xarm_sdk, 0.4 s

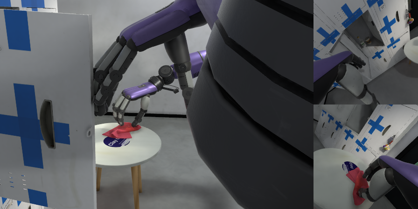R 741 -723 447, 28 14 -95, 86 41 31, 50, tips 27 44 217, 36 120 219, 7 120 219, -22 121 213, -48 124 191. L 662 3 815, 0 0 -100, -100 0 0, 168, tips 26 18 216, 37 -182 218, 7 -183 219, -22 -184 213, -49 -181 180. Camera 681 562 1010, -6 -94 -33, -100 5 6
right.set_servo_cartesian([741.1, -722.7, 447.2, 162.0, -0.3, 115.3])
right.set_gripper_position(253)
right.move_thumb(26.6, 43.9, 217.4)
right.move_index(36.4, 120.2, 219.1)
right.move_middle(7.0, 120.2, 219.3)
right.move_ring(-21.6, 121.5, 212.8)
right.move_little(-47.8, 124.4, 191.0)
left.set_servo_cartesian([662.0, 3.1, 815.1, 179.9, -0.1, -90.1])
left.set_gripper_position(850)
left.move_thumb(26.3, 18.5, 216.2)
left.move_index(36.9, -182.4, 218.3)
left.move_middle(6.9, -182.9, 219.2)
left.move_ring(-21.9, -184.0, 212.8)
left.move_little(-49.1, -180.7, 180.0)

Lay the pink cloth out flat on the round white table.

right.set_servo_cartesian([742.6, -758.2, 460.2, 162.1, 0.0, 115.4])
right.set_gripper_position(282)
right.move_thumb(24.0, 38.0, 218.2)
right.move_little(-47.8, 124.5, 191.0)
left.set_servo_cartesian([662.3, 2.9, 814.9, 180.0, 0.0, -90.0])
